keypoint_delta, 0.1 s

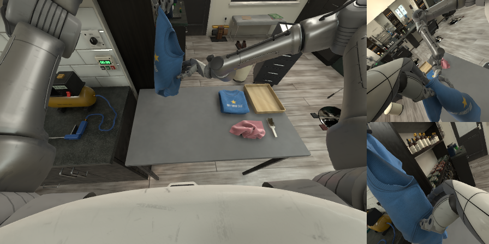R -26 391 546, -91 41 -11, -12 0 99, 36, tips 14 25 134, 25 77 135, 7 77 135, -12 78 131. L -80 158 570, 0 100 0, -98 0 21, 0, tips 17 -44 135, 24 -56 136, 8 -55 136, -11 -52 132. Base. Camera 680, 0 84 54, 100 0 0

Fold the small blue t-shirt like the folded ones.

R503500498498500509500500489t501506500i500496500m500495500r500495500 L500500500t503474489i498516494m498509496r500499500 B500500500
